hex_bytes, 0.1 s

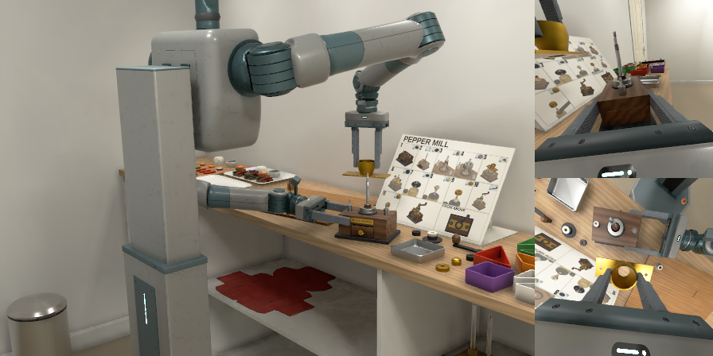R 300 405 1957, 0 100 0, -88 0 47, 57. L 243 549 1862, 87 9 -48, -48 0 -88, 100. Base. Camera 607, -1 22 98, 100 3 0

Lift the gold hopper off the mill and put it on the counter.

8047F38BE800800800ABF8008008008008008004C2800800800
